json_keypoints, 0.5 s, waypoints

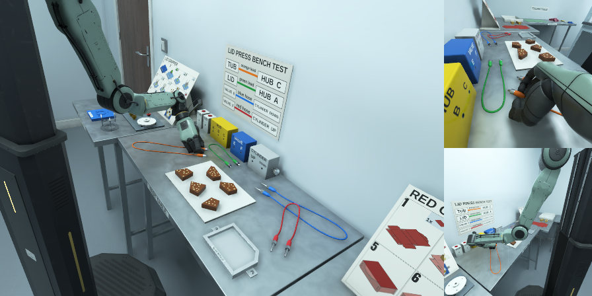R 504 -200 -2, 26 -44 -86, -86 -50 0, 10, tips 23 36 128, 24 78 130, 8 53 90, -13 48 80. Base. Camera -461 -766 641, 79 38 -49, 48 -88 8
{"arm": {"points": [472.4, -146.9, 100.7, 516.7, -192.5, -2.1, 490.6, -207.8, -2.1], "thumb": [23.2, 35.7, 128.3], "index": [23.7, 77.5, 130.4], "middle": [7.9, 52.6, 89.7], "ring": [-13.2, 48.4, 79.9]}, "base": [0.0, 0.0, 0.000]}

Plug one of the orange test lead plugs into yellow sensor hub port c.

{"arm": {"points": [472.5, -146.9, 98.5, 514.5, -193.7, -4.5, 492.9, -206.3, -4.5], "thumb": [22.0, 38.8, 128.2], "index": [23.4, 72.8, 130.3], "middle": [7.9, 52.6, 89.8], "ring": [-13.2, 49.1, 79.5]}, "base": [0.0, 0.0, 0.001]}
